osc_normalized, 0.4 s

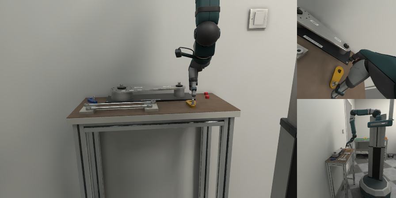R 164 -431 910, 6 1 -100, 11 -99 -1, 72, tips 15 -12 123, 15 106 124, 6 43 75. Base. Camera 154 378 1083, 22 -94 -25, -98 -22 -2

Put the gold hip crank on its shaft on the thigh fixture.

[0.005, 0.001, -0.064, -0.007, 0.027, 0.056, -0.32, 0.001, 0.030, 0.012, -0.001, -0.040, 0.010, 0.000, 0.000, 0.000, 0.000, 0.000, 0.000]
